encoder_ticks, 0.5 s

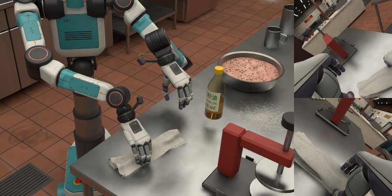R joints 76 -7 -94 57 51 -51 45, 586 218 15, -1 0 -100, 84 54 -1, 50, tips 15 15 122, 21 81 123, 4 80 122, -12 82 119, -28 83 106. L joints 35 40 -10 119 20 -115 50, 503 344 175, -1 0 -100, -80 -60 0, 53, tips 15 -13 122, 21 -82 123, 4 -81 123, -13 -82 120, -28 -83 106. Torso joints 425. Camera 1591 122 914, -83 10 -55, 11 99 1
2909,1966,981,2700,2631,1471,2556,50,15,15,122,21,81,123,4,80,122,-12,82,119,-28,83,106,2441,2499,1936,3398,2278,740,2611,53,15,-13,122,21,-82,123,4,-81,123,-13,-82,120,-28,-83,106,425

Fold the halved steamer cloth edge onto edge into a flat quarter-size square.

2902,1951,982,2664,2642,1481,2535,78,16,0,121,21,93,122,4,96,123,-12,89,119,-28,90,104,2442,2499,1936,3396,2279,741,2610,53,15,-13,122,21,-82,123,4,-82,123,-13,-82,120,-28,-83,106,425
